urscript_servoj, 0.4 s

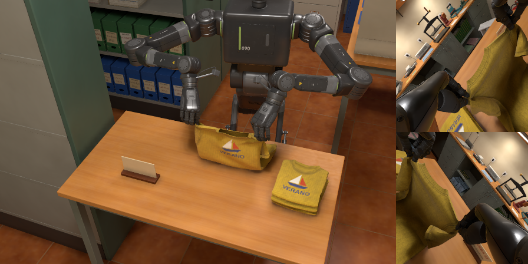R joints 71 57 -71 124 53 -76 51, 444 -189 224, 1 -4 -100, 97 26 0, 0, tips 13 47 121, 22 50 125, 3 46 124, -13 46 122, -28 49 109. L joints 71 36 -68 108 56 -74 35, 488 69 224, 1 3 -100, -84 55 1, 0, tips 15 -39 125, 24 -50 125, 3 -51 127, -13 -47 122, -28 -49 110. Torso joints 356. Base. Camera 1717 157 1260, -75 -20 -64, -22 98 -5
servoj([1.2430, 0.9872, -1.2347, 2.1623, 0.9289, -1.3230, 0.8863]) # right
rq_move(255) # right
set_thumb([0.013, 0.047, 0.121]) # right
set_index([0.022, 0.050, 0.125]) # right
set_middle([0.003, 0.046, 0.124]) # right
set_ring([-0.013, 0.046, 0.122]) # right
set_little([-0.028, 0.049, 0.109]) # right
servoj([1.2380, 0.6211, -1.1947, 1.8855, 0.9687, -1.2990, 0.6029]) # left
rq_move(255) # left
set_thumb([0.015, -0.039, 0.125]) # left
set_index([0.024, -0.050, 0.125]) # left
set_middle([0.003, -0.051, 0.127]) # left
set_ring([-0.013, -0.047, 0.122]) # left
set_little([-0.028, -0.049, 0.110]) # left
set_torso([0.356])
set_base([0.000, 0.000, 0.0000])

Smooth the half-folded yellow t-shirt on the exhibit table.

servoj([1.2431, 0.9878, -1.2345, 2.1632, 0.9279, -1.3244, 0.8879]) # right
set_thumb([0.021, 0.081, 0.100]) # right
set_index([0.018, 0.023, 0.111]) # right
set_middle([0.006, 0.036, 0.118]) # right
set_thumb([0.018, -0.063, 0.115]) # left
set_index([0.019, -0.036, 0.120]) # left
set_middle([0.004, -0.041, 0.122]) # left
set_ring([-0.013, -0.048, 0.122]) # left
